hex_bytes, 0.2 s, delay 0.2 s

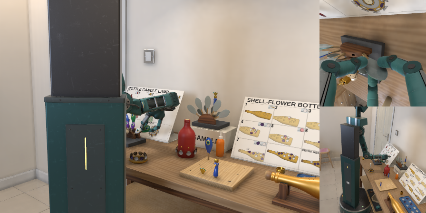R -62 338 1411, -43 85 31, 26 45 -86, 22, tips 0 -19 151, 16 9 151, -18 11 152. Base. Camera 424, 0 16 99, 100 -2 0

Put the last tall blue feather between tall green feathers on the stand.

7FC7F87BC800800800C9B8008008007FF80D7FB800800800800800800
